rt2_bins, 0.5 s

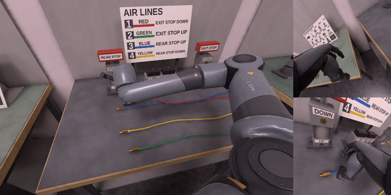R 593 -188 72, 16 17 -97, 61 -79 -4, 16, tips 17 24 107, 26 69 109, 6 44 75, -13 40 67. L 440 373 165, 0 0 -100, -100 -1 0, 38, tips 17 -9 123, 27 -84 125, 6 -44 75, -13 -40 67. Base. Head -28 42. Camera 124 -39 499, 66 -35 -67, -47 -88 0

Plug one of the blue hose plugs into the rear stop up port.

0 125 149 106 122 124 173 210 128 128 128 128 128 128 128 128 128 128 128 128 128 128 128 128 128 128 153 128 128 128 128 128 128 128 128 128 128 128 128 128 128 128 128 128
